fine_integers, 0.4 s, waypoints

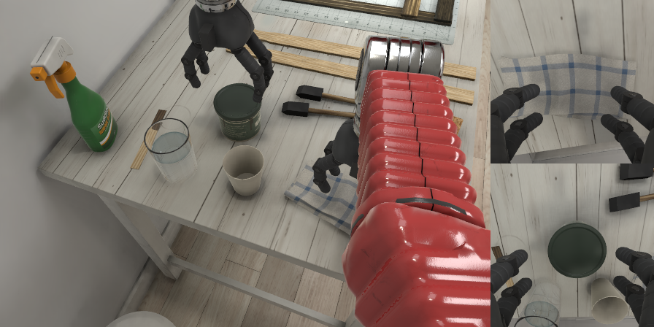R 728 -217 123, 0 0 -100, -100 0 0, 97, tips 18 -57 147, 18 56 147, -18 57 147, -18 -57 147. L 479 -116 56, 0 0 -100, -98 21 0, 78, tips 18 50 146, 18 -44 147, -18 -43 146, -18 43 147. Camera 495 198 561, 27 -50 -82, -93 -37 -8
72753,-21680,12303,22203,-22178,2,9704,1836,-5684,14709,1842,5621,14703,-1842,5702,14701,-1842,-5692,14696,47851,-11629,5552,-19723,24450,17,7758,1837,4982,14641,1842,-4376,14679,-1842,-4260,14649,-1842,4264,14658

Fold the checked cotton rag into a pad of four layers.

72755,-21683,12301,22203,-22178,0,9748,1837,-5700,14706,1842,5657,14698,-1842,5739,14695,-1842,-5726,14691,47849,-11741,4294,-19620,24541,30,4726,1837,3496,14633,1842,-2600,14671,-1842,-3037,14642,-1842,2990,14650
